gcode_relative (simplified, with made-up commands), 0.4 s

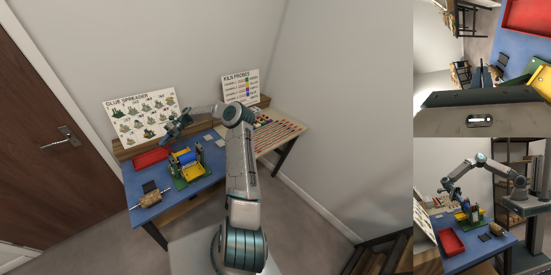R 596 173 1020, -32 82 -47, 30 -39 -87, 4. Base. Camera 3 122 1544, 71 -25 -66, -33 -94 0

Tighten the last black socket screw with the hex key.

G91 G1 X4.2 Y-11.7 Z-0.3 A0.3 B-0.1 C-10.9 S0.0
